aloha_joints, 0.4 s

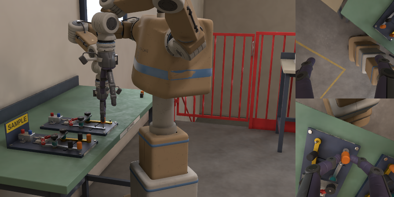R joints 93 5 -111 119 -71 -7 131, 255 -102 933, -1 -1 -100, 33 94 -1, 15, tips 0 -15 146, 0 17 146. L joints 143 41 -128 118 -74 33 -112, 338 316 1152, 0 0 -100, 0 -100 0, 126, tips 0 75 146, 0 -74 147. Torso joints 591. Base. Camera 628 1453 1472, -34 -90 -27, -93 35 0
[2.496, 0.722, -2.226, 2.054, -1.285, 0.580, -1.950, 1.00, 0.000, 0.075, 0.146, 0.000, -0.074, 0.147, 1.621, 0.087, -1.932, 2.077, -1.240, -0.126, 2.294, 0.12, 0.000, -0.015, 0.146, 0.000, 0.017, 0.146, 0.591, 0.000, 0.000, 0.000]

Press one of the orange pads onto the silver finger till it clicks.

[2.495, 0.723, -2.226, 2.053, -1.285, 0.580, -1.951, 1.00, 0.000, 0.075, 0.146, 0.000, -0.074, 0.147, 1.613, 0.079, -1.933, 2.070, -1.235, -0.141, 2.293, 0.00, 0.000, -0.009, 0.144, 0.000, 0.010, 0.144, 0.591, 0.000, 0.000, 0.000]
